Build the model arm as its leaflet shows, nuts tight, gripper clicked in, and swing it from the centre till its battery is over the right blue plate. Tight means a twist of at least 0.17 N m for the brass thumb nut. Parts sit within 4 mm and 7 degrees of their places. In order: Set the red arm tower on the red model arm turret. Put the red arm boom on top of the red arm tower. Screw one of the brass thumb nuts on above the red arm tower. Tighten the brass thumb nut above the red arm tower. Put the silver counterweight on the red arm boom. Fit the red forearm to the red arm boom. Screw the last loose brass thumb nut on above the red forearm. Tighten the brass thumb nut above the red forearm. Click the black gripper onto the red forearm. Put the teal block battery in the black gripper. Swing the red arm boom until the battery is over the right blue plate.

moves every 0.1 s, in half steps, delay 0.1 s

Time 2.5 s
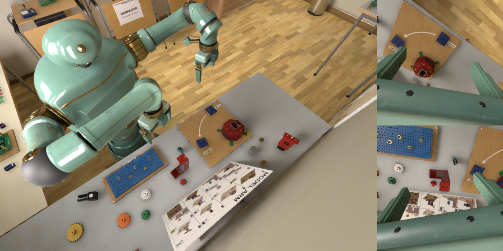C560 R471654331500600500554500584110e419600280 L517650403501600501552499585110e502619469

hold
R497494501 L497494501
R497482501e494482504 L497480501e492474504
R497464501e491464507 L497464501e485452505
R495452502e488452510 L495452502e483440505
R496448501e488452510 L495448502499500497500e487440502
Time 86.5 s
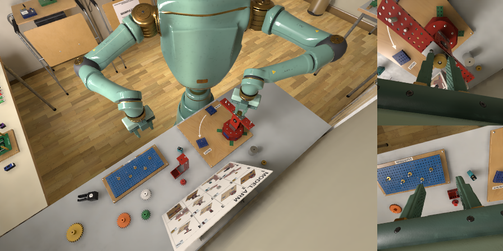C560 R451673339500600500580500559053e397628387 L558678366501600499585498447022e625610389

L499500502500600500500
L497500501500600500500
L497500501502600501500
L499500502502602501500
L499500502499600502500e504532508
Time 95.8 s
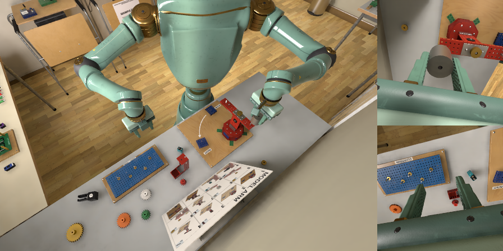C560 R451673339500600500580500559053e397628387 L568664350499600501451498587039e627623391

L497506509500508500500
L498506506
L499506504
L497506501
L497506501
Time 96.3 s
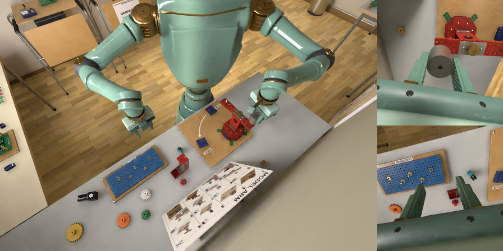C560 R451673339500600500580500559053e397628387 L568666352499600502454498589039e627624392

hold
hold
hold
L501498503
L501502503
L501506503
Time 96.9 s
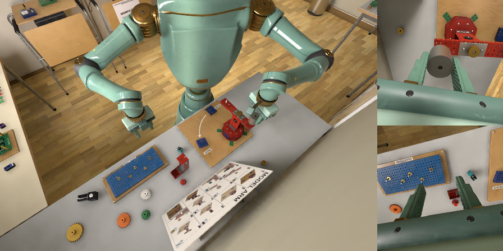C560 R451673339500600500580500559053e397628387 L568668352499600502454498589039e627625392

L499508502
L499510502
L499512504
L499508504
L499504502
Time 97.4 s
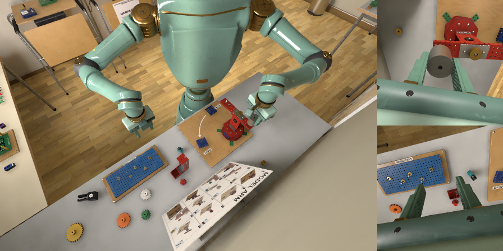C560 R451673339500600500580500559053e397628387 L568671352499600502454498589039e627628393

hold
hold
hold
L502504501
L502510501
L499516502
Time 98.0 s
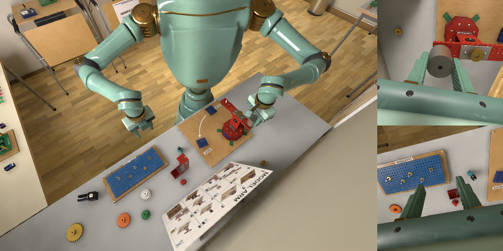C560 R451673339500600500580500559053e397628387 L568673352499600502454498589039e627629393

L499518502
L501516503
L502508501
hold
L499502502500500500520
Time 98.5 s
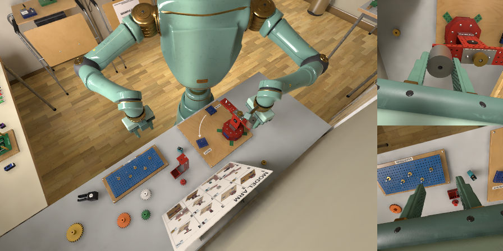C560 R451673339500600500580500559053e397628387 L568677352499600502454498589039e626632394

hold
hold
hold
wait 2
R515506493500514500509 L499480502
R531512484500532500500 L499462502
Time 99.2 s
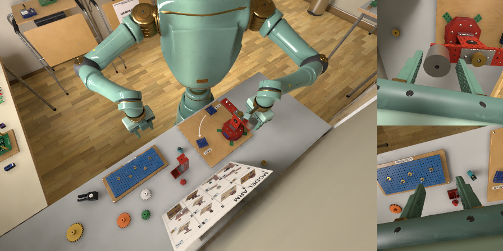C560 R451673339500600500580500559053e397628387 L568677352499600502454498589059e626632394

R552522474500556500500e543514465 L500460500500488500500
R570530466500574500500 L502468501500472500500
R581534459500586500500 L508476503500448500500
R585534454499590502500 L513482505500426500500
R587536455497592501500 L522482510500414500500
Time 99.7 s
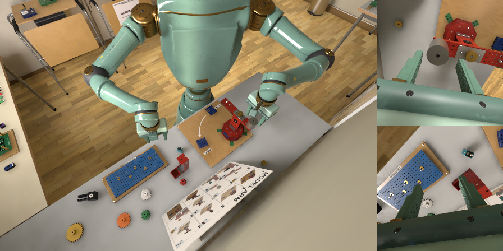C560 R469681330500600501600500499062e415630374 L569668352499600501430499571059e629622393

R585534454498590499500 L531478514500410500500
R576530460498582499500 L541476517500408500500
R564524464496570499500e572512477 L549474518500408500500
R548518473496552499500 L563474521502408501500
R532510482498534499500 L573476522502408501500
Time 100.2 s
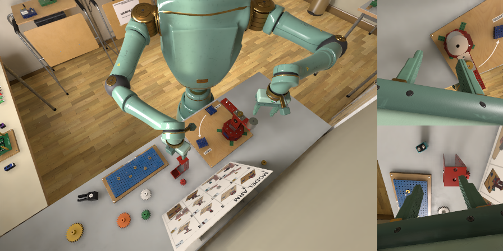C560 R489690319499600501572501431062e435632366 L579662355498600499400498493059e638612403

R516504491498516499500 L583476524500408500500
L593476525500408500500
L600478528502408501500
L607480528503408499500
L612480530501408498500
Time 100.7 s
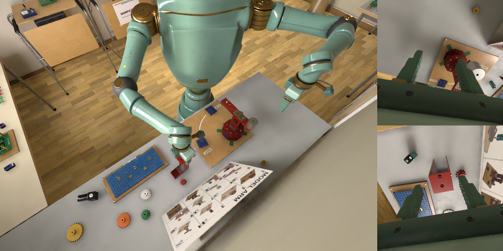C560 R491691317500600500564501423062e438632366 L605656362498600498442498419059e648608423

L615480534501410498500
L605482532501418498500
L590486527501430498500
L568490518503448499500
L543494511503466499500
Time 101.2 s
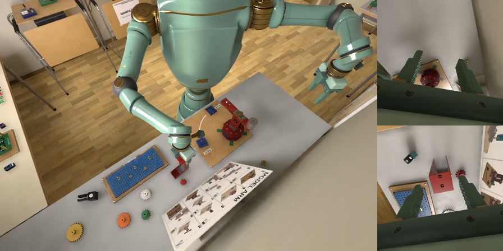C560 R492691317500600500564500424062e438632366 L631652369500600498509498400059e652608439

L522498504501484498500
hold
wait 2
L499500502500500500500
hold
R502508501500502500500
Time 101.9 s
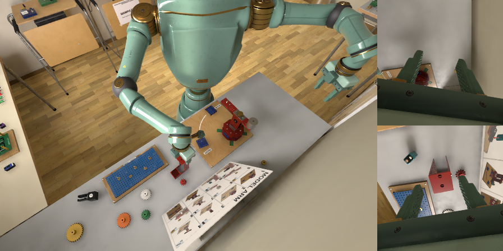C560 R492691317500600500564500424062e438632366 L637651371500600499525499403059e652608441

R502518501
R502534501
R500544500
R500546500
R499540502
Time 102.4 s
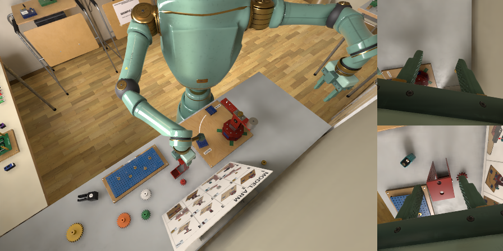C560 R492698317500600501564501423062e439636366 L637651371500600499525499403059e652608441

R501528503
R499516502
hold
hold
R500498500500502500460
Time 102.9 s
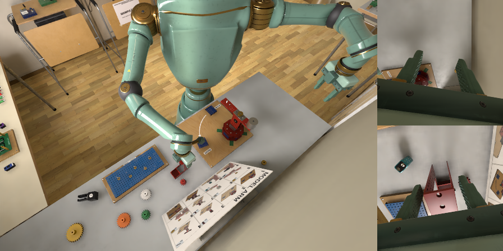C560 R492704318500600500564501423062e441639368 L637651371500600499525499403059e652608441

R500498500500502500460
R500498500500500500460
R500498500500500500490
R500498500500500500490
R500498500500500500490
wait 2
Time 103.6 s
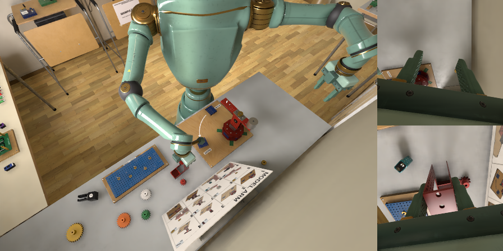C560 R492704317500600501563501423040e441639367 L637651371500600499525499403059e652608441

R499500502
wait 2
R498486499
R498472499
R500454500
R500442500
R500446500
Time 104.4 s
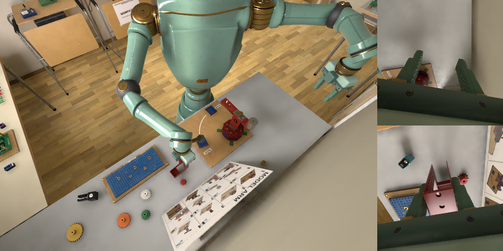C560 R492697317500600500563501422040e440637367 L637651371500600499525499403059e652608441

R499464502
R499482502
hold
R500498500
R500498500
R501498503498498499500
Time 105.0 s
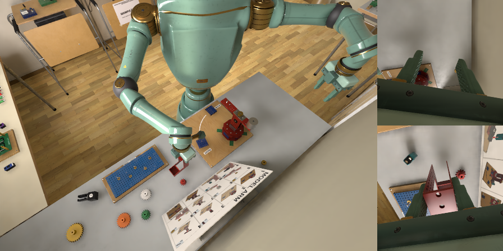C560 R492691317500600501563501423040e438632365 L637651371500600499525499403059e652608441

R504496512498484499500
R510494525500468500500
R520492545502446501500
R526492563502426501500
R530490570500414500500
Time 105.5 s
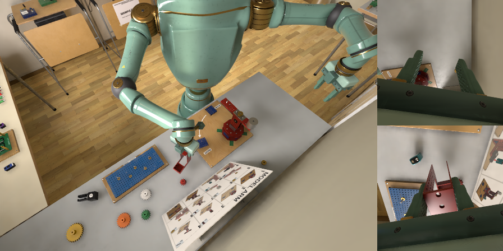C560 R496689326500600500588500453040e436633366 L637651371500600499525499403059e652608441

R529488572500410500500
R529490577502408501500
R529492577502408501500e505516504
R530490575502408501500e509518503 L500498500
R528488574502408501500e512514502
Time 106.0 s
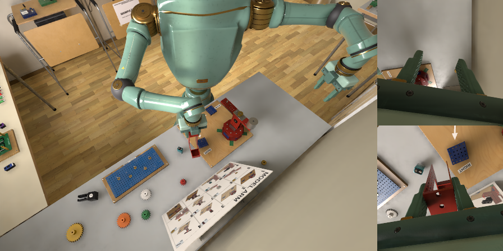C560 R503687344500600500596500529040e435636368 L637651371500600499525499403059e652608441

R526488574500408500500e512512502
R523490572500408500500e515514501
R521490570502408501500e517514500
R520490567502408501500e521512501
R519490564500410500500e523514502
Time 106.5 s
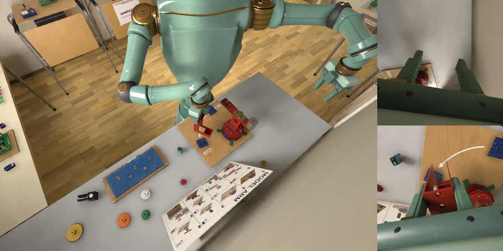C560 R510684364500600500539500592040e438640368 L637651371500600499525499403059e652609441

R520490563500410500500e525516503
R520492556502410501500e529516502
R519492552502410501500e530518505
R519494547500410500500e530520507
R520494544501408498500e532516505
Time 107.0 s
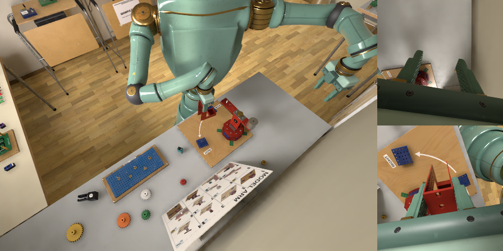C560 R516682380500600500447500585040e447645369 L637651371500600499525499403059e652608441

R524494541501408498500e534504500
R527494536501410498500e536494496
R531494533500410500500e541496498
R534494529500410500500e544500501
R540496525501408498500e544496501
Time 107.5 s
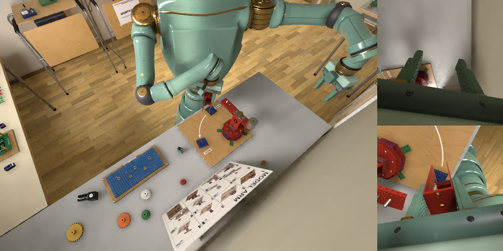C560 R523681389500600501403499523040e455646369 L637651371500600499525499403059e652608441

R542498520501410498500e546496502
R544498514501420498500e545498504
R542498507501432498500e540500506
R533498503501454498500
R520500503501474498500
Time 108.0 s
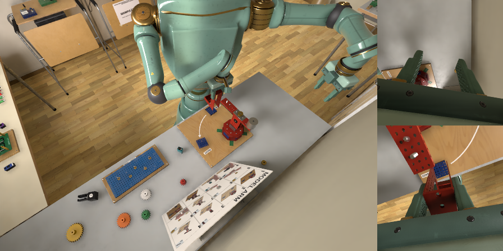C560 R534680393499600501413500451040e468645370 L637651371500600499525499403059e652608441

R512500502501488498500
R508500501500494500500
R504498499500496500500
hold
hold
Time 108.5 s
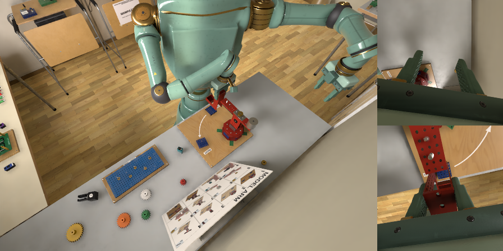C560 R537680393500600502418501442040e471646371 L637651371500600499525499403059e652608441

hold
R502500501500504500500
R504500499499508502500
R507498498501514503500
R508498496501520503500
R508498495502516501500
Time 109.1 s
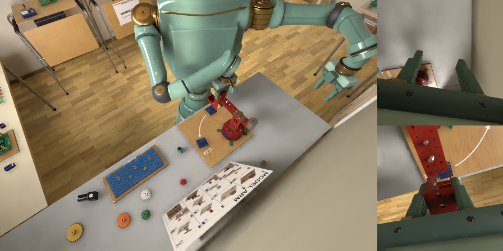C560 R538680393499600502414500449040e472645371 L637651371500600499525499403059e652608441

R507498492500508500500
R503498492
R501498492
R499498491500494500500
R496498492500488500500
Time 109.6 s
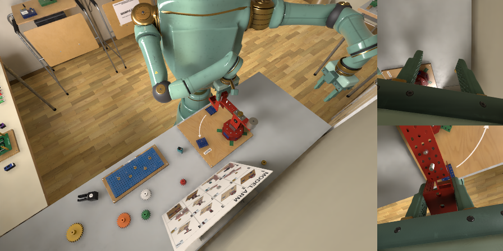C560 R539680391499600502411500454040e473644371 L637651371500600499525499403059e652608441

R499500491500484500500
R502500488500482500500
R511498483500486500500e504496499
R516500478500492500500e509492499
R520500475500496500500
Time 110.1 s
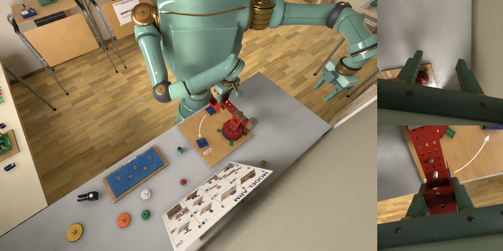C560 R541680387498600503418500442040e473644371 L637651371500600499525499403059e652608441

R522502474
R520504475
R516504480
R510504489
R503504497
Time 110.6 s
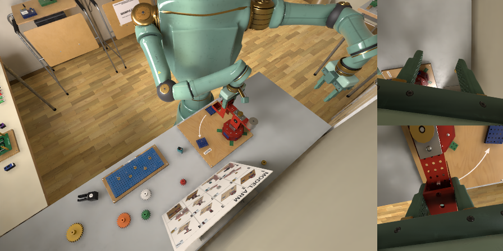C560 R546682381498600503419500441040e477644372 L637651371500600499525499403059e652608441

hold
R499500502
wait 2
R497500501
R497502501502500501500
R497508501
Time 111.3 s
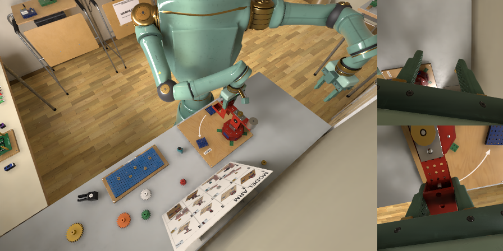C560 R546682381498600503419500441040e477645373 L637651371500600499525499403059e652608441

R497512501
R497514501
R497512501
R499510502
R500506500
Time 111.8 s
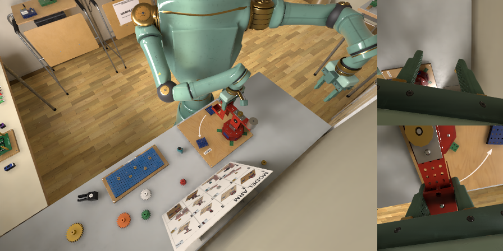C560 R546686381498600504419500441040e477648374 L637651371500600499525499403059e652608441

R500502500
hold
hold
R499502502
R501506503
R500508500
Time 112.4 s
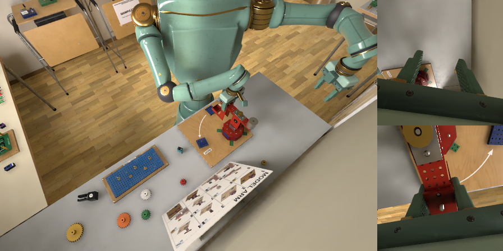C560 R546687381498600503419500441040e477649375 L637651371500600499525499403059e652608441

R500506500
hold
R499500502501498498519
hold
hold
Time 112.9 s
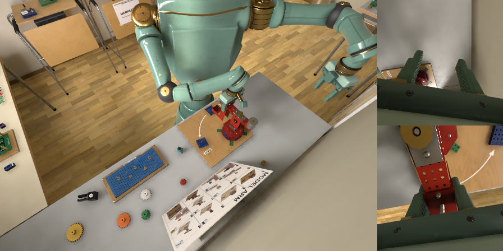C560 R546688381498600504419501441051e477650375 L637651371500600499525499403059e652608441

R500500500
hold
hold
hold
hold
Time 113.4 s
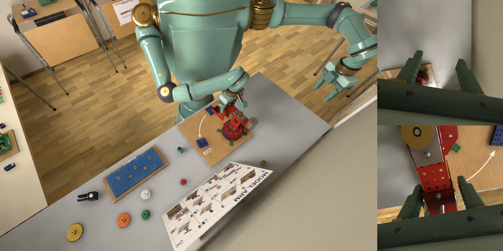C560 R546688381499600504420501441059e476650375 L637651371500600499525499403059e652608441

hold
hold
R499478502 L491512490500486500488
R497456501 L480528478500470500500
R496442499e504454476 L467546462500452500500
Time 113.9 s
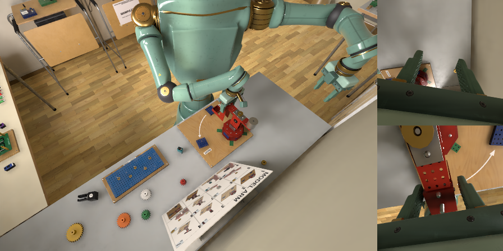C560 R546687381499600504420501441059e477649375 L636652370500600499529499404050e652608440

R492436497502502501500e501448475 L457560450500434500500
R473438488501504503500e481446472 L448570443498422499500
R449444477499512502500 L445576440498416499500
R420458469500540500500 L440578438498416499500
R399472463499570502500 L436580436498416499500
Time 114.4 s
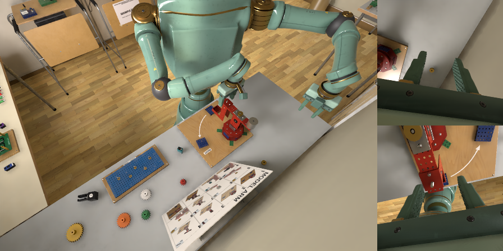C560 R538669378499600503415501448059e467632365 L624671355501600500584499446047e647612420

R387484459499580502500e383462481 L440578436498414499500e463516420
R384492456497580501500e378474496 L446578438497414501500
R382500457499578504500e376476508 L446578438497414501500
R379506458499576504500e375482520 L444578437497414501500
R377508459499574502500e377488534 L444580437498414499500
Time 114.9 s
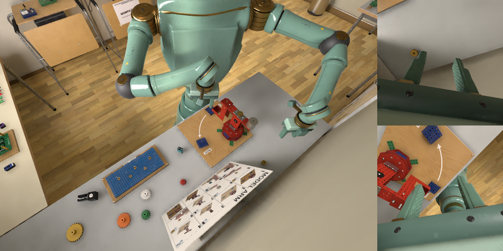C560 R511667367500600502401500510059e440626363 L610691340502600501599498515047e638616403

R377508457499572502500e384490543 L445578440498418499500
R379512454499568502500e394494551 L452568446498426499500
R381516452499562502500e403498556 L461556456496438501500
R383516447497558501500e417500557 L471540468496456501500
R388514446497552501500e433502554 L482526479498470499500
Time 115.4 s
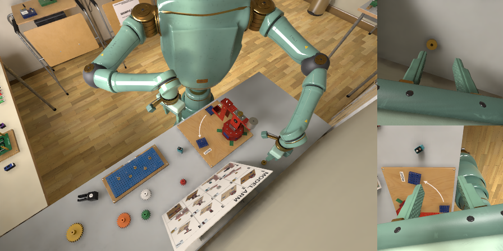C560 R475670353501600501431500573059e405624379 L595712324501600502561498579047e617627385

R400510447499544502500 L491510488498484499500
R417508453499534502500
R440506465499524502500
R463504480499514502500
R480502491497506501500
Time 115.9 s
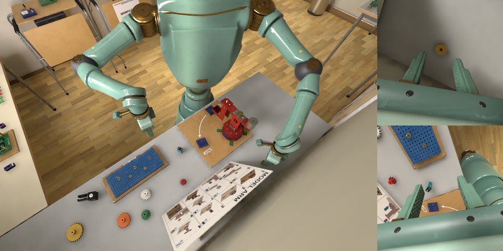C560 R453673341500600501459500591059e397624387 L593714322501600501553499585047e615628384

R494500498498502499500
hold
hold
R500500500 L500508500
L501518503
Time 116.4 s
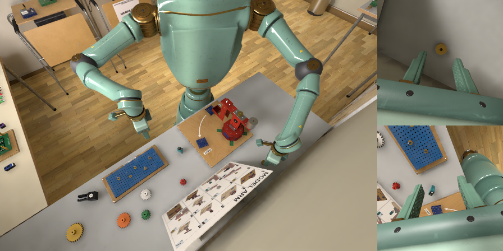C560 R451673340501600500461500592059e396624387 L593714322501600501553499585047e615629384

L501532503
L503540503
L503544503
L503538503500500500500
L501526503
